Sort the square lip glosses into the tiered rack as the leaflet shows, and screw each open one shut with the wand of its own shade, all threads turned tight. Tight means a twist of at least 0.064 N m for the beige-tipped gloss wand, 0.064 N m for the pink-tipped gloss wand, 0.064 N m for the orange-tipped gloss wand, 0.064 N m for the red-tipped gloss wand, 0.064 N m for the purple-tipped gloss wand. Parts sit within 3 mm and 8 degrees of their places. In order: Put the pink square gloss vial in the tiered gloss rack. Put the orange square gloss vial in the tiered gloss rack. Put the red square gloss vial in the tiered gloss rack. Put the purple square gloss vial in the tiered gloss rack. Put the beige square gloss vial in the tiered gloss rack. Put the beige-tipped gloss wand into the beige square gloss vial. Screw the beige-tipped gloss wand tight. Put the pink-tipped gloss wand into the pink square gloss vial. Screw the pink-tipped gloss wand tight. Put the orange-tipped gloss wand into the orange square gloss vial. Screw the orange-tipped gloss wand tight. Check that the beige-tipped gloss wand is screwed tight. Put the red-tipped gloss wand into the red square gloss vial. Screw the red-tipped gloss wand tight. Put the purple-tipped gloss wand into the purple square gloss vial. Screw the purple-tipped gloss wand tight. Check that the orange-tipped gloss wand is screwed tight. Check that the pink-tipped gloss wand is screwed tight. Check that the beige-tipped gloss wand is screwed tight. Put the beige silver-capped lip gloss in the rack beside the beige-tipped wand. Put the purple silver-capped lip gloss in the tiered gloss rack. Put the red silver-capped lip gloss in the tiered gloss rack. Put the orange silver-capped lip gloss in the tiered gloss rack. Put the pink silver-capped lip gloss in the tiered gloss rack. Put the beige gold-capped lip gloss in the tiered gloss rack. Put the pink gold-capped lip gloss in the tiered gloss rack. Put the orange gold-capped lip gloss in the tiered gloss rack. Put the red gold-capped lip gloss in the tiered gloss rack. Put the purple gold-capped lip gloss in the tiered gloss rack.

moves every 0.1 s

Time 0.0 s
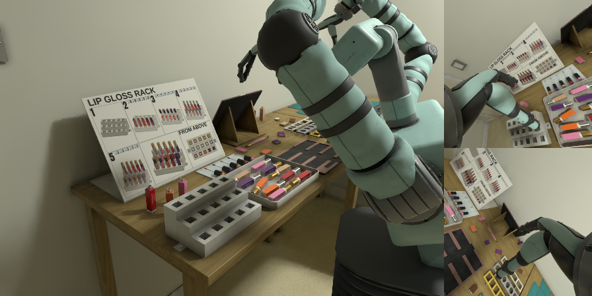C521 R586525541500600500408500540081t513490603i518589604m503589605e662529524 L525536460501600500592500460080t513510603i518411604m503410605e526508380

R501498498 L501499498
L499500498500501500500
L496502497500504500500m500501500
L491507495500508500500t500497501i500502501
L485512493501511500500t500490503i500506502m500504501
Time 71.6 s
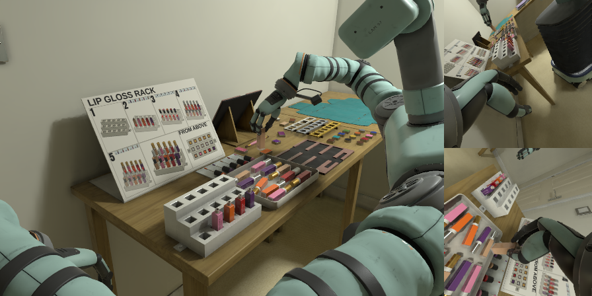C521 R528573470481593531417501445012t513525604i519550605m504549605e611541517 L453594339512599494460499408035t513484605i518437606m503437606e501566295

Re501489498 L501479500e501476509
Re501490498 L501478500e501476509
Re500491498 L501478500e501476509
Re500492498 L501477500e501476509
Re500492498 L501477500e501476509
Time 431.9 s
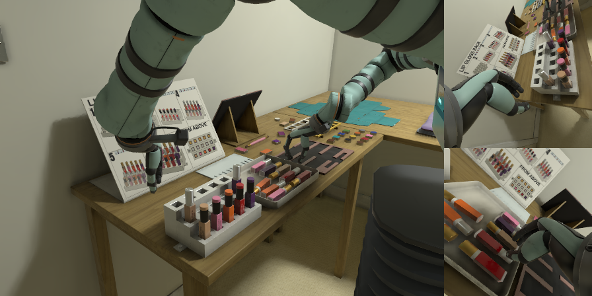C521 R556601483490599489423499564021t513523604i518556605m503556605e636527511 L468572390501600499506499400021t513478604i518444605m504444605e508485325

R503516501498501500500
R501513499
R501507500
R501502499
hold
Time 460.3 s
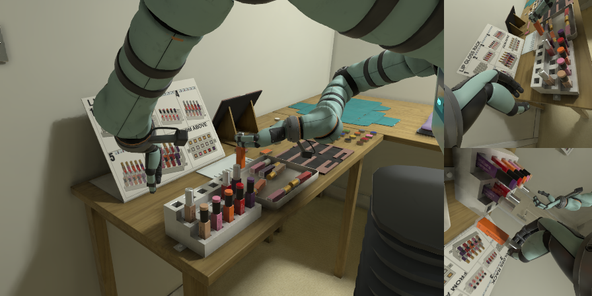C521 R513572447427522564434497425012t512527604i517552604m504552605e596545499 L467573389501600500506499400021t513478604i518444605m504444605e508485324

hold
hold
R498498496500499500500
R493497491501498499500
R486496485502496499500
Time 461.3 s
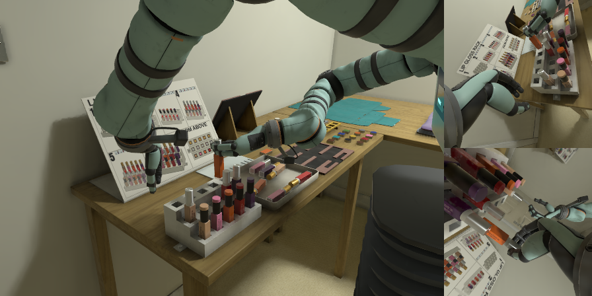C521 R497570430424522561438501422012t512527604i517551604m504552605e580546487 L467572389501600500506499400021t513478604i518444605m504444605e508485324

R486500470500499500500
R495503471
R504505476t502516495i500492498m500493497
R510508483
R508509491
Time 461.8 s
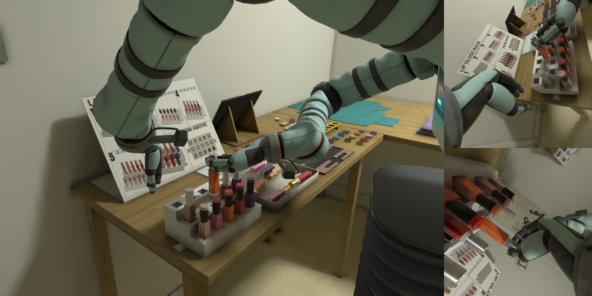C521 R496574417423522560438501421012t513527604i518552605m504552605e574552475 L467573389501600500506500400021t513478604i518444605m504444605e508485324

R503510497e499503497
R501510500
R501509501
R502506500
R502503500
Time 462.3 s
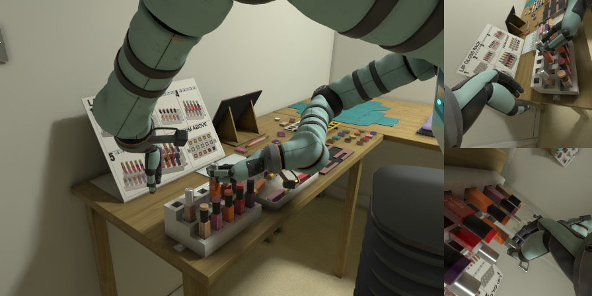C521 R496579416423522560439501421012t513527604i518552605m504552605e575554474 L467573389501600500506500400021t513478604i518444605m504444605e508485324

hold
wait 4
R501498501
hold
hold
R502498500500502500500
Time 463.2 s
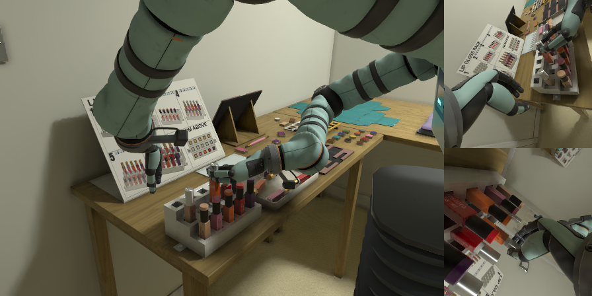C521 R496580417423522560438501421012t513527604i518552605m504552605e575554474 L467573389501600500506500400021t513478604i518444605m504444605e508485324

R502499500501504500500
R502500500
R501502499
R501503499
R502503500
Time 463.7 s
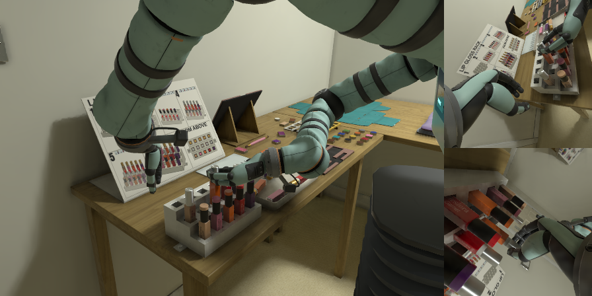C521 R496581416425522563436502423012t513527604i518552605m504552605e575556472 L467573389501600500506500400021t513478604i518444605m504444605e508485324

hold
hold
hold
R501502500
R501506500500501500500
R502506501
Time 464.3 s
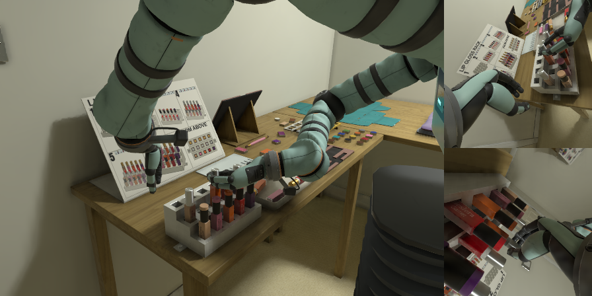C521 R497583416426522563435502424012t513527604i518552605m504552605e576557472 L467573389501600500506500400021t513478604i518444605m504444605e508485324

R502505501
R501504501i499490496
R501502500
hold
R502499500
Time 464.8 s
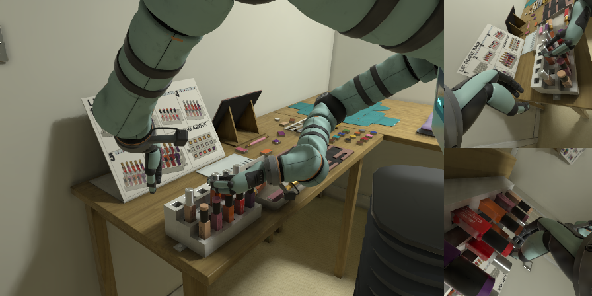C521 R497586416426522564435502424012t513527604i517552605m503552605e576558471 L467573389501600500506500400021t513478604i518444605m504444605e508485324

hold
hold
Rt500512496i500493498m500495498
Rt500504499i500498499m500498499
Rt500499500i500501500m500501500
Rt500499500i500501500
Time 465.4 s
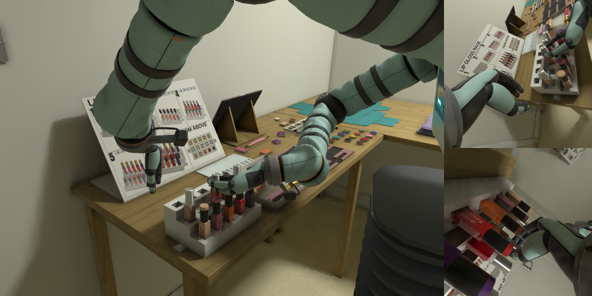C521 R497586416426522564435502424015t513525605i517553605m503553605e576558471 L467573389501600500506500400021t513478604i518444605m504444605e508485324

Rt500499500i500502500m500502500
Rt500498500i500502500m500503500
Rt500496500i500503500m500504500
hold
hold
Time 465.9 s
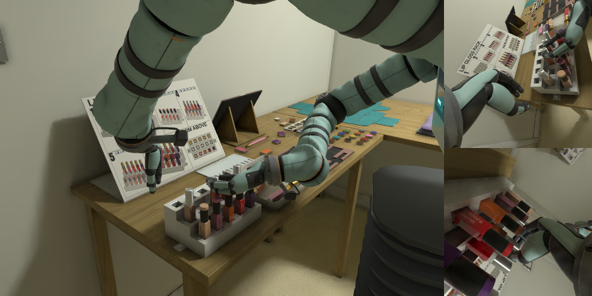C521 R497586416426522564435502424023t513521605i517557605m503557605e576558471 L467573389501600500506500400021t513478604i518444605m504444605e508485324

Ri500501500m500501500
hold
Ri500501500
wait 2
R501496500e497495501
R501493500
R502488500
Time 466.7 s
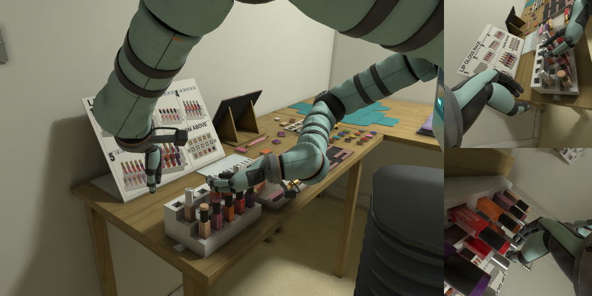C521 R497584416426522564435502424024t513521604i517558605m503558605e575557471 L467573389501600500506500400021t513478604i518444605m504444605e508485324

R503484500
R506483503498501500500
R510484509496503500500t500501500i500499500m500499500
R517486519492507500500t500504499
R524489529488510500500t500509498i500496499m500498499e523508518
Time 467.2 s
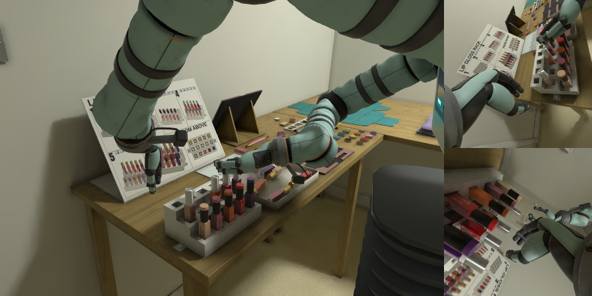C521 R503577422431529566430495429021t513523604i517557605m503557605e579558476 L467573389501600500506500400021t513478604i518444605m504444605e508485324

R527490532486511500500t500501500i501500500m501500500
R526490533486511499500t500505499i500497500m500498500
R524492532486511499500t499496501i500501501m500500501
R520494530486512499500e525507512
R514499527487512499500
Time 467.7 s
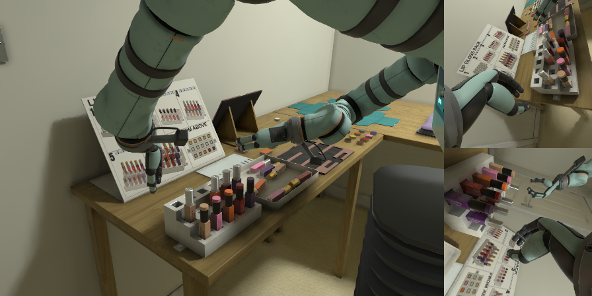C521 R516574440446549568417480448020t513524604i518556605m504556605e595562485 L468572389501600500506500400021t513478604i518444605m504444605e508485324

R509504524487512499500
R507505523486511499500t500499500
R506505523486511499500
R507504523486511500500e514503504
R507504523486511500500
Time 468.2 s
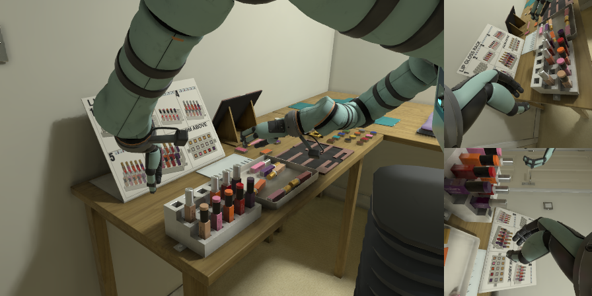C521 R520578453461568562408471474021t512522604i518556605m504556605e605566488 L467573389501600500506500400021t513478604i518444605m504444605e508485324

R507504523487511499500
R507505523487511499500
R507505523486511499500
R507505523486511499500e513499504
R507505523486511499500
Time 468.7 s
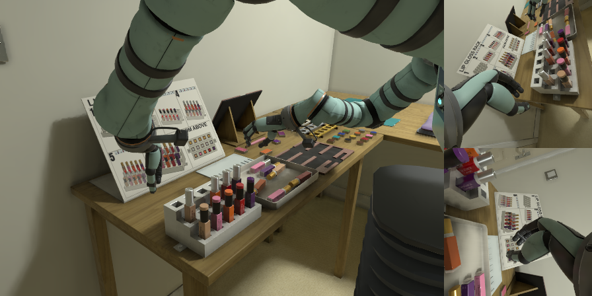C521 R523582465474584548405469502021t512522604i518556605m504556605e614567490 L467572389501600500506500400021t513478604i518444605m504444605e508485324

R507505523486511499500
R508505524487511499500
R508506524487511499500
R508508524486511499500
R509510525486511499500e513495506
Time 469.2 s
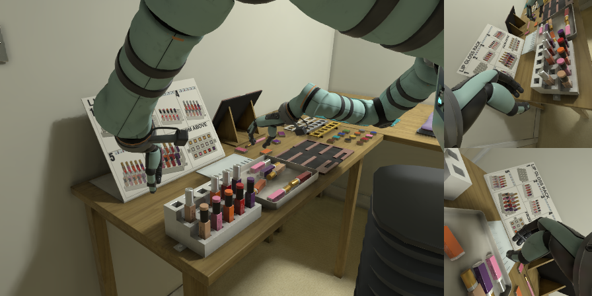C521 R528587479484595527408476530021t512522604i518556605m504556605e622567491 L467573389501600500506500400021t513478604i518444605m504444605e508485324

R510511525486510499500
R510511525486510499500
R510511525487511499500
R511512525487511499500
R511512526486511499500
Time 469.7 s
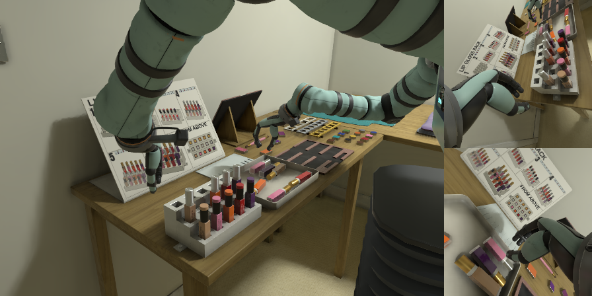C521 R533594492489599503416489553021t512522604i518556605m504556605e630564494 L467572390501600500506500400021t513478604i518444605m504444605e508485325

R510512525486510499500
R509513521489509499500
R507515516492507499500
R504517508
R502516501499501500500
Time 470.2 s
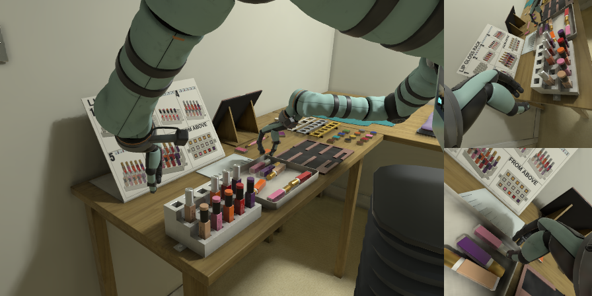C521 R537604501490599488423500564021t512522604i518556605m504556605e634564494 L468572390501600499506499400021t513478604i518444605m504444605e508485325

R501511499
R500506500
R500502499
R501500499
hold
hold
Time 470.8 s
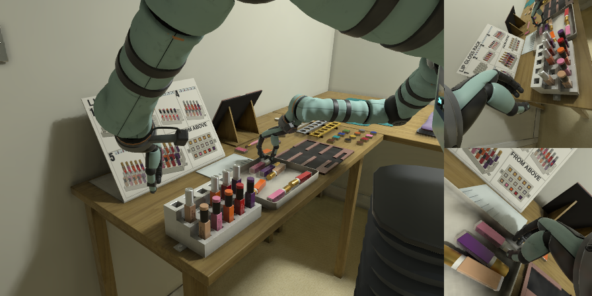C521 R537607501490599488423500564021t512522604i518556605m504556605e635565493 L468572390501600499506499400021t513478604i518444605m504444605e508485325

hold
hold
R500498499
R500498498
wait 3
R502501500
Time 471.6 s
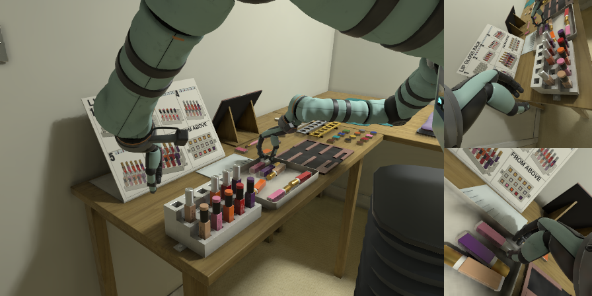C521 R537607501490599488423500564021t512522604i518556605m504556605e634565493 L468572390501600499506499400021t513478604i518444605m504444605e508485325

R503503500
R502503499
R501502499
R502502498500498499500
R503502498500496499500
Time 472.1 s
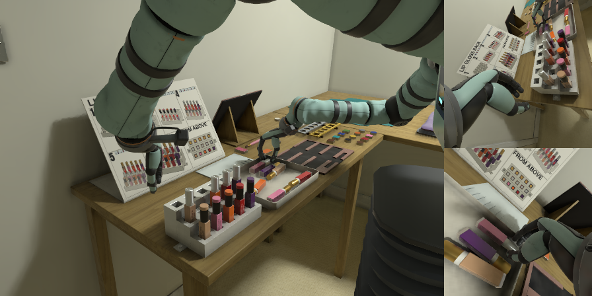C521 R537608500491599488422500562021t512522604i518556605m504556605e635566492 L468572389500600500506500400021t513478604i518444605m504444605e508485325

R503503498499496500500
R503505497499496500500m500501500
R503505497499496499500
R502506497499496499500
R500505499m500501501
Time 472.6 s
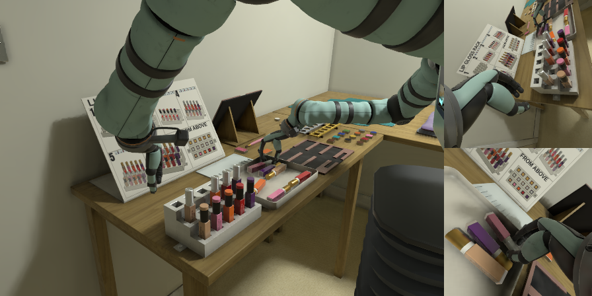C521 R538610499492599487417500556021t512522604i518556605m504556605e637565493 L468573389501600500506499400021t513478604i518444605m504444605e508485325

R500501500
R500500500
R500501500
hold
hold
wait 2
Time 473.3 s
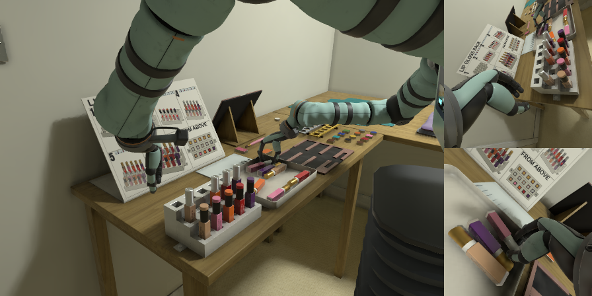C521 R538611500492599487417500556021t512522604i518556605m504556605e636565493 L468572390501600500506499400021t513478604i518444605m504444605e508485325

R501498500500504500500
R500498499500508500500
R500498499500512500500
R500497499500515500500
R500498498500515500500
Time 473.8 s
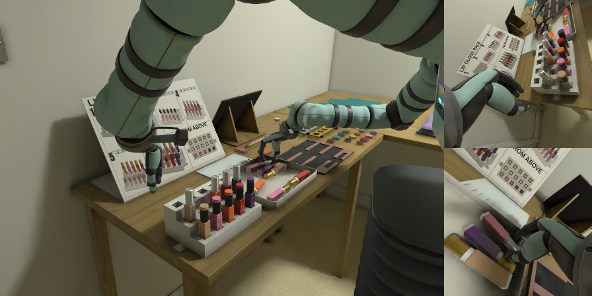C521 R538611500489599488429501570021t512522604i518556605m504557605e635569489 L467572390501600499506499400021t513478604i518444605m504444605e508485325

R500499498500515500500
R500499499501511500500
R500499499501506500500
Rm500499500
R501499500500501500500
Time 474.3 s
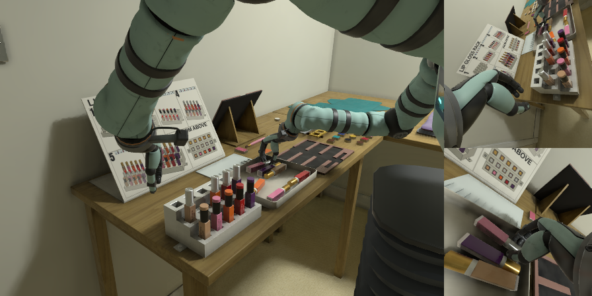C521 R537611500488599491441500581021t512522604i518556605m504557605e632573485 L467572390501600500506499400021t513478604i518444605m504444605e508485325

hold
R501499499
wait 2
Rt500504500i500495500m500495500
hold
Rt500504500i500494500m500494500
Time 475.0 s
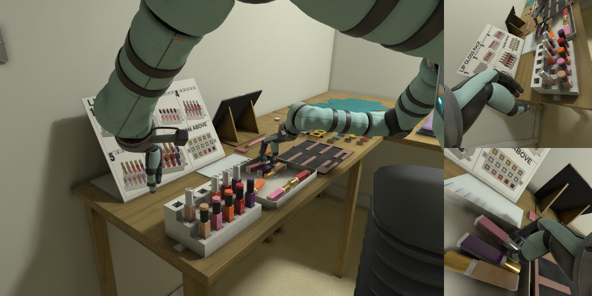C521 R538611500488599491442500581015t512525604i518553606m504552606e632573485 L467572390501600500506499400021t513478604i518444605m504444605e508485325

Rt500499500i500494500m500499500
Rt501504499i500497499m500498499
Rt501512497i500494497m500497498
Rt502519494i499491496m500495497
Rt502519494i499490496m500495498
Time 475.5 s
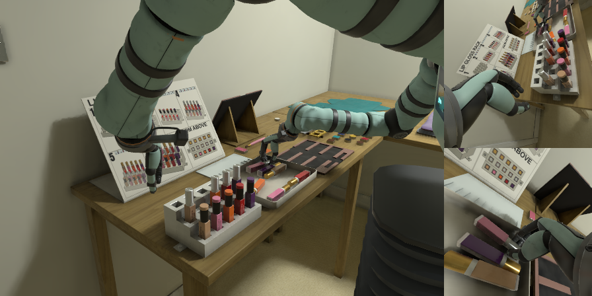C521 R538611500488599491442501581012t513526604i517551605m503551605e632573485 L467573390501600499506499400021t513478604i518444605m504444605e508485325

Ri499489496m500494498
R501497500
R501495500
R501493499
R500490499
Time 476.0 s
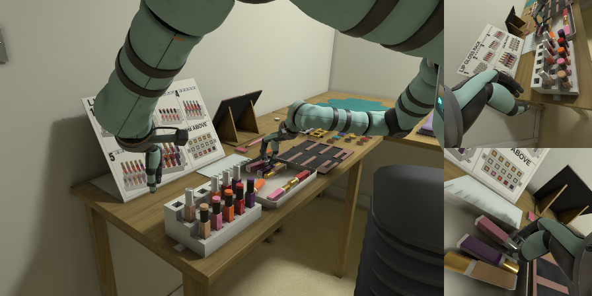C521 R538610499488599490442501581012t513526604i517551605m503551605e632573485 L467572390501600499506499400021t513478604i518444605m504444605e508485325

R500488500e497496506
R500487500
R498486500504497499500
R496486499510492499500
R496487499513489500500
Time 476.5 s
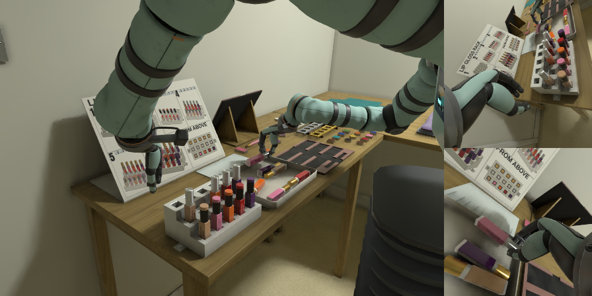C521 R536603500489599500435493576012t513526604i517551605m503551605e631571488 L467572390501600499506499400021t513478604i518444605m504444605e508485324

R495487499514488500500
R494488498514488499500
R494488498514488500500
R493487496514488500500
R493487492514489500500
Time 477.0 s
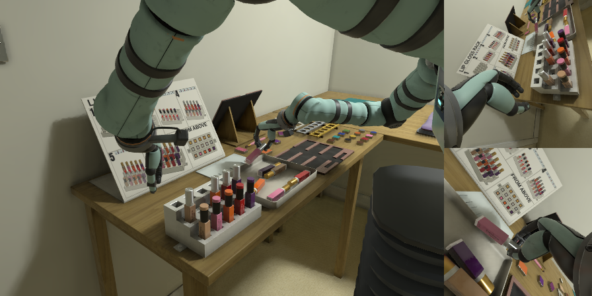C521 R532597499487596524420475555012t513526604i517551605m503551605e630567492 L467572390501600499506499400021t513478604i518444605m504444605e508485324

R493487490514489500500t501517494
R493487488514488499500
R493487487514488499500
R493488488514488500500
R492488488514488500500e493491507
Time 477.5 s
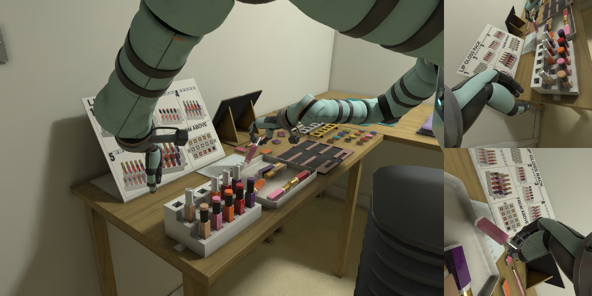C521 R527590494480586546410465527012t513526604i517551605m503551605e628565494 L467572390501600499506499400021t513478604i518444605m504444605e508485325

R492487487514488500500
R493488485514489500500
R493488480514489500500
R493488478514488499500
R493489478514488499500
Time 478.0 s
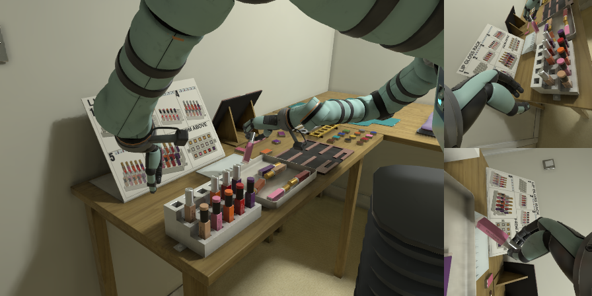C521 R522584484469571563407463496012t512526604i517551605m503551605e623562496 L467573390501600499506499400021t513478604i518444605m504444605e508485325

R493489478514488500500
R493488478514488500500e487493503
R493488478514489499500
R494489478514489499500
R495491477514488500500
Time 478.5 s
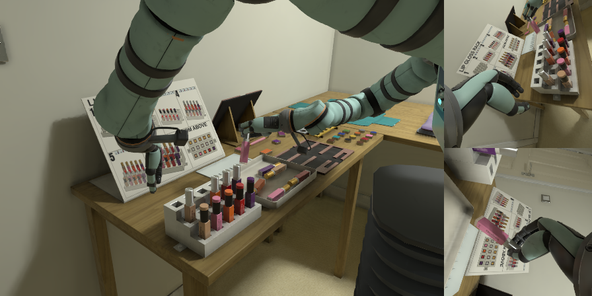C521 R518577472454552572411469466012t512526604i517551605m503551605e617560496 L467573390501600499506499400021t513478604i518444605m504444605e508485325

R495492476514488500500
R496493475514488499500e485493502
R496495475514488499500t500517494
R496495475514488499500
R496494474514488499500
